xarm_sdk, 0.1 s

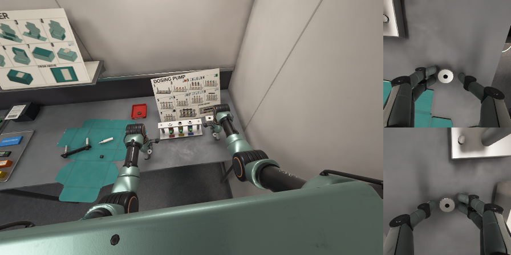R 555 -212 20, 0 0 -100, 100 0 0, 41, tips 0 -30 145, 12 28 146, -12 28 146. L 488 198 19, 0 0 -100, -100 -1 0, 41, tips 0 29 145, 12 -28 146, -12 -29 147. Base. Head -7 57. Camera 124 -9 807, 54 -7 -84, -13 -99 0
right.set_servo_cartesian([555.2, -212.4, 19.9, -180.0, 0.2, 90.2])
right.set_gripper_position(273)
right.move_thumb(0.0, -29.5, 145.1)
right.move_index(11.5, 28.4, 146.3)
right.move_middle(-11.5, 27.9, 146.2)
left.set_servo_cartesian([487.7, 197.9, 19.2, 179.8, 0.0, -89.5])
left.set_gripper_position(274)
left.move_thumb(0.0, 29.3, 145.3)
left.move_index(11.5, -28.4, 146.5)
left.move_middle(-11.5, -28.6, 147.1)
base.move(0.0, 0.0, 0.0)
head.move(-7.2, 57.1)

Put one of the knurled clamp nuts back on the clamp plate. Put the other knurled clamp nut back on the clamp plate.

right.set_servo_cartesian([553.3, -213.0, 18.7, -180.0, 0.2, 90.3])
right.set_gripper_position(220)
right.move_thumb(0.0, -25.5, 145.1)
right.move_index(11.5, 24.4, 146.3)
right.move_middle(-11.5, 23.8, 146.3)
left.set_servo_cartesian([487.5, 197.0, 18.2, 180.2, 0.0, -89.5])
left.set_gripper_position(205)
left.move_thumb(0.0, 24.3, 145.3)
left.move_index(11.5, -23.4, 146.5)
left.move_middle(-11.5, -22.6, 146.1)
base.move(0.0, -0.1, 0.0)
